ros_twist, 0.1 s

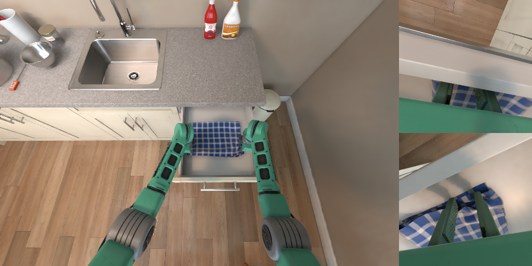R 491 -251 23, -2 0 -100, -99 16 2, 31. L 489 70 12, 0 0 -100, 100 0 0, 29. Base. Head 0 69. Camera 256 0 850, 36 0 -93, 0 -100 0

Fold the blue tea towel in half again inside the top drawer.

right_twist: {linear: {x: -0.003, y: -0.004, z: -0.025}, angular: {x: 0.00, y: 0.00, z: 0.00}}
right_gripper: {position: 0.031}
left_twist: {linear: {x: 0.000, y: 0.000, z: 0.000}, angular: {x: 0.00, y: 0.00, z: 0.00}}
left_gripper: {position: 0.030}
cmd_vel: {linear: {x: 0.000, y: 0.000}, angular: {z: 0.00}}
head: {pan: 0.00, tilt: 0.00}
